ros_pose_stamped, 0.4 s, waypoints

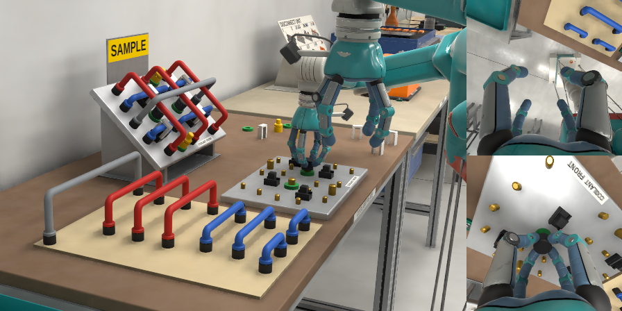R 394 -282 44, 0 0 -100, 52 86 0, 22, tips 0 -19 122, 16 0 122, 0 16 123, -19 0 122. L 397 300 255, 0 -1 -100, 71 -71 0, 70, tips 0 42 123, 41 0 123, 0 -41 123, -41 0 123. Base. Camera 543 1217 477, 1 -96 -27, -100 -2 3
right_pose: {position: {x: 0.3937, y: -0.2815, z: 0.0439}, orientation: {x: -0.268, y: -0.963, z: -0.002, w: 0.002}}
right_gripper: {position: 0.0220}
right_thumb: {thumb_x: 0.0000, thumb_y: -0.0192, thumb_z: 0.1222}
right_index: {index_x: 0.0161, index_y: 0.0000, index_z: 0.1224}
right_middle: {middle_x: 0.0000, middle_y: 0.0161, middle_z: 0.1228}
right_ring: {ring_x: -0.0194, ring_y: 0.0000, ring_z: 0.1220}
left_pose: {position: {x: 0.3974, y: 0.2995, z: 0.2549}, orientation: {x: 0.924, y: 0.382, z: -0.002, w: 0.003}}
left_gripper: {position: 0.0698}
left_thumb: {thumb_x: 0.0000, thumb_y: 0.0418, thumb_z: 0.1232}
left_index: {index_x: 0.0415, index_y: 0.0000, index_z: 0.1232}
left_middle: {middle_x: 0.0000, middle_y: -0.0415, middle_z: 0.1232}
left_ring: {ring_x: -0.0415, ring_y: 0.0000, ring_z: 0.1232}
base: {forward: 0.0000, left: 0.0000, turn_left: 0.000}

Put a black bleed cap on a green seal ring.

right_pose: {position: {x: 0.3953, y: -0.2821, z: 0.0419}, orientation: {x: -0.390, y: -0.921, z: -0.003, w: 0.001}}
right_gripper: {position: 0.0069}
right_thumb: {thumb_x: -0.0010, thumb_y: 0.0038, thumb_z: 0.1083}
right_index: {index_x: -0.0029, index_y: -0.0070, index_z: 0.1114}
right_middle: {middle_x: -0.0080, middle_y: -0.0068, middle_z: 0.1098}
right_ring: {ring_x: 0.0116, ring_y: -0.0060, ring_z: 0.1010}
left_pose: {position: {x: 0.3980, y: 0.2991, z: 0.2547}, orientation: {x: 0.924, y: 0.382, z: -0.002, w: 0.002}}
left_thumb: {thumb_x: 0.0000, thumb_y: 0.0413, thumb_z: 0.1235}
left_index: {index_x: 0.0421, index_y: 0.0000, index_z: 0.1228}
left_middle: {middle_x: 0.0000, middle_y: -0.0421, middle_z: 0.1228}
left_ring: {ring_x: -0.0421, ring_y: 0.0000, ring_z: 0.1228}
